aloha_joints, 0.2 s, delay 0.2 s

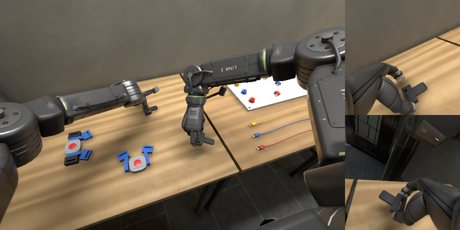R joints 104 40 -128 92 -43 81 76, 413 -206 874, -14 -18 -97, -79 61 0, 36, tips 13 16 104, 20 64 105, 6 65 105, -8 36 47, -18 35 43. L joints 85 5 -109 64 54 -47 96, 652 -62 842, 5 -30 -95, -99 -16 0, 56, tips 13 -5 104, 20 -74 105, 6 -73 105, -8 -34 56, -18 -33 51. Torso joints 678. Base. Camera 130 -24 1347, 64 -19 -74, -29 -96 0
[1.485, 0.088, -1.897, 1.118, 0.949, -0.827, 1.670, 0.69, 0.013, -0.005, 0.104, 0.020, -0.074, 0.105, 0.006, -0.073, 0.105, -0.008, -0.034, 0.056, -0.018, -0.033, 0.051, 1.808, 0.690, -2.230, 1.601, -0.755, 1.412, 1.324, 0.44, 0.013, 0.016, 0.104, 0.020, 0.064, 0.105, 0.006, 0.065, 0.105, -0.008, 0.036, 0.047, -0.018, 0.035, 0.043, 0.678, 0.000, 0.000, 0.000]

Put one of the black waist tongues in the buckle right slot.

[1.439, 0.071, -1.904, 1.070, 0.916, -0.796, 1.676, 0.70, 0.013, -0.005, 0.104, 0.019, -0.073, 0.105, 0.006, -0.073, 0.105, -0.008, -0.034, 0.056, -0.018, -0.033, 0.051, 1.808, 0.690, -2.229, 1.601, -0.755, 1.412, 1.324, 0.26, 0.016, 0.050, 0.091, 0.018, 0.044, 0.100, 0.005, 0.047, 0.099, -0.008, 0.036, 0.047, -0.018, 0.035, 0.043, 0.678, 0.000, 0.000, 0.000]
